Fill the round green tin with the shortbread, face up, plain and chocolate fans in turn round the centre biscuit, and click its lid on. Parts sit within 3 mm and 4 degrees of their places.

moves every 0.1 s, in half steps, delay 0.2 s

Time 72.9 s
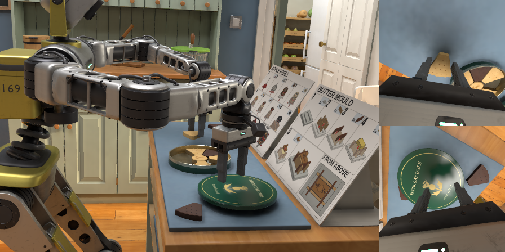C516 R529602491501600500428500431060e481547437 L510607599500600500550500413049e462542652

L474494394500530500500e553492445
L473502392500530500500e556492434
L474506398500530500500
L478510412500526500500
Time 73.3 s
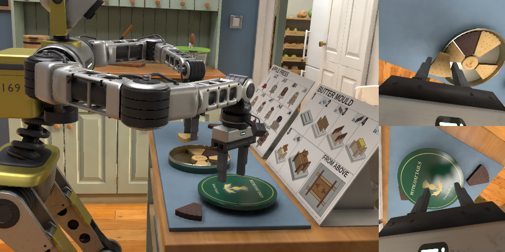C516 R529602491501600500428500431060e481546437 L504605577501600500529500404049e472541641

L484510432498520501500
L487514454498514501500
L494510471500508500500
L497506483500504500500
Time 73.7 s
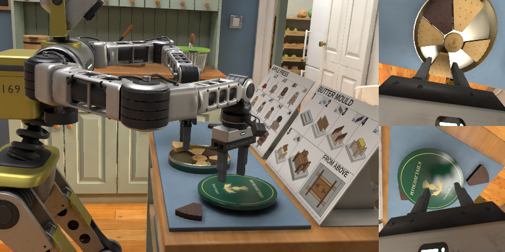C516 R529602491501600500428500431060e481547437 L501607563500600500515500401049e479542632

hold
L499502498
hold
L500500500
hold
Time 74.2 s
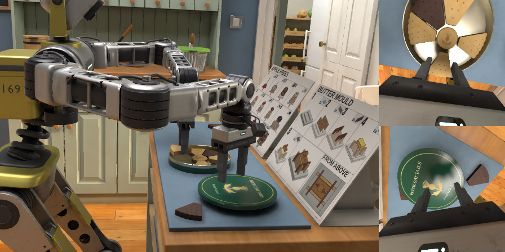C516 R529602491501600500428500431060e481547437 L500609560500600500512500401049e481543628

hold
L502512499
L501524497
L501532497
L499530498
L500522500
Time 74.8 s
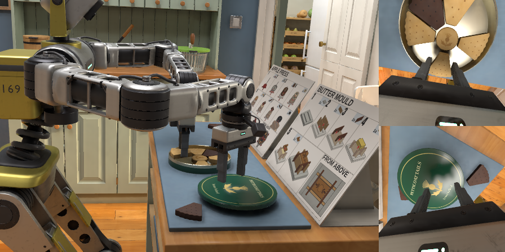C516 R529602491500600500428500431060e481547437 L500613559500600500512500401049e481545627

L500514500
L500506500
hold
hold
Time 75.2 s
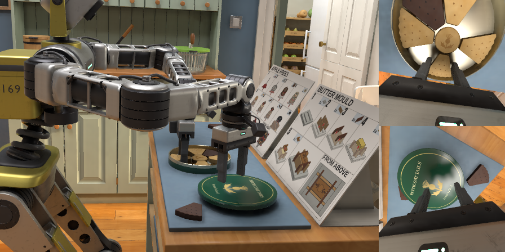C516 R529602491501600500428500431060e481547437 L500616559500600500512500401049e481547627

L500500500500500500511
hold
hold
hold
L500492500
